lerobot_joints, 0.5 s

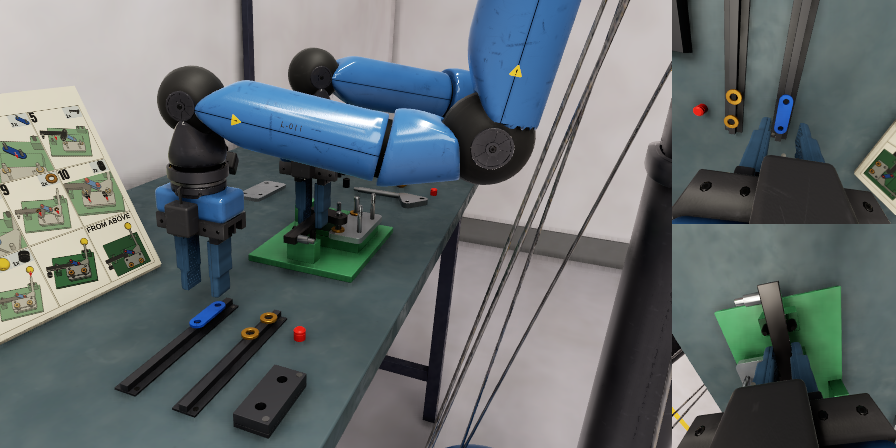R joints -44 13 86 0 -100 -48, 396 88 71, -1 0 -100, 100 3 -1, 20. L joints 18 1 100 0 -101 75, 426 326 61, 0 0 -100, 100 5 0, 33. Torso joints 819. Base. Camera 36 795 379, 38 -85 -37, -91 -42 3
{"right_j1.pos": -43.7, "right_j2.pos": 13.4, "right_j3.pos": 86.2, "right_j4.pos": 0.2, "right_j5.pos": -99.9, "right_j6.pos": -47.8, "right_grip.pos": 21, "left_j1.pos": 17.8, "left_j2.pos": 0.9, "left_j3.pos": 100.1, "left_j4.pos": 0.1, "left_j5.pos": -100.7, "left_j6.pos": 74.9, "left_grip.pos": 35, "t1.pos": 818.6, "forward.pos": 0.0, "left.pos": 0.0, "turn_left.pos": 0.0}

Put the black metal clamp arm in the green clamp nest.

{"right_j1.pos": -43.6, "right_j2.pos": 13.4, "right_j3.pos": 85.1, "right_j4.pos": 0.2, "right_j5.pos": -98.8, "right_j6.pos": -47.9, "right_grip.pos": 0, "left_j1.pos": 17.8, "left_j2.pos": 0.9, "left_j3.pos": 100.1, "left_j4.pos": 0.1, "left_j5.pos": -100.7, "left_j6.pos": 74.9, "left_grip.pos": 35, "t1.pos": 818.8, "forward.pos": -0.1, "left.pos": 0.0, "turn_left.pos": 0.0}
